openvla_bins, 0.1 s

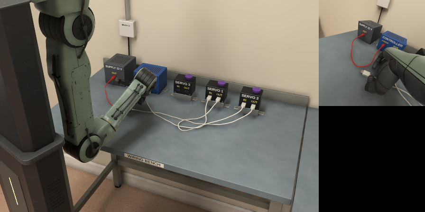R -128 4 1563, -33 77 55, 16 -53 83, 14, tips 22 33 128, 23 80 129, 8 52 89, -14 48 79. Base. Camera 861, 0 -84 -54

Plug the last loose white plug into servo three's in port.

127 131 130 128 128 128 9 129 133 126 130 123 126 128 128 126 128 128 126 128 128 128
